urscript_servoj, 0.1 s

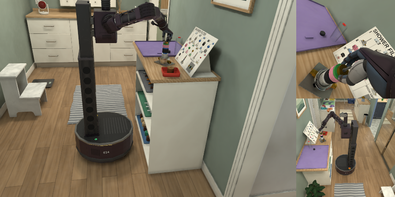R joints 123 45 -123 119 77 -46 53, 487 -96 1033, -1 0 -100, 89 46 -1, 24, tips 11 21 104, 20 57 106, 5 57 105, -8 34 49, -18 34 44. Torso joints 657. Base. Camera -34 -1785 1463, 21 86 -46, 98 -21 5
servoj([2.1497, 0.7921, -2.1475, 2.0786, 1.3438, -0.7982, 0.9206])
rq_move(178)
set_thumb([0.011, 0.021, 0.104])
set_index([0.020, 0.057, 0.106])
set_middle([0.005, 0.057, 0.105])
set_ring([-0.008, 0.034, 0.049])
set_little([-0.018, 0.034, 0.044])
set_torso([0.657])
set_base([0.000, 0.000, 0.0000])

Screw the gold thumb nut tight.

servoj([2.1100, 0.6813, -2.0717, 2.1296, 1.1757, -1.1501, 1.5523])
rq_move(225)
set_thumb([0.017, 0.032, 0.102])
set_index([0.019, 0.050, 0.104])
set_middle([0.005, 0.052, 0.104])
set_little([-0.017, 0.034, 0.044])
set_base([0.000, 0.000, 0.0004])
